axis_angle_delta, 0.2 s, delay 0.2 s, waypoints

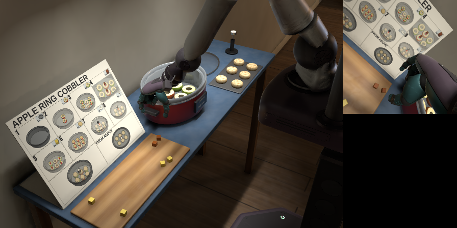R 475 221 143, 0 0 -100, 97 24 0, 44, tips 15 6 124, 15 87 125, 6 44 74, -10 40 66, -21 39 59. Base. Camera -172 1027 890, 47 -66 -59, -82 -57 -2

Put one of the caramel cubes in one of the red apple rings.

position: -1.0 1.8 -7.4; rotation: -0.05 0.03 -1.00 1.7; gripper: 4.4; thumb: 0.0 0.0 0.0; index: 0.0 0.1 0.0; middle: 0.0 -0.1 -0.2; ring: 0.0 0.0 0.0; little: 0.0 0.0 0.0
base: 0.0 0.0 0.0
